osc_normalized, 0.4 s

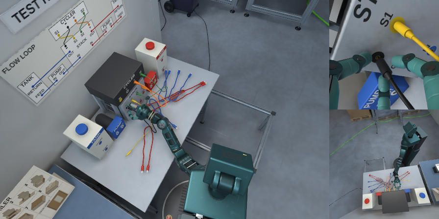R 442 543 969, 23 89 -39, -10 -37 -92, 33, tips 0 -30 155, 19 11 153, -19 11 152. Base. Camera -106 102 2055, 47 18 -86, 25 -96 -6

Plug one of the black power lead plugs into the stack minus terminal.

[0.001, -0.019, 0.013, -0.010, -0.008, 0.000, 0.63, 0.000, 0.018, -0.007, 0.000, 0.000, 0.000, 0.000, 0.000, 0.000, 0.000, 0.000, 0.000]
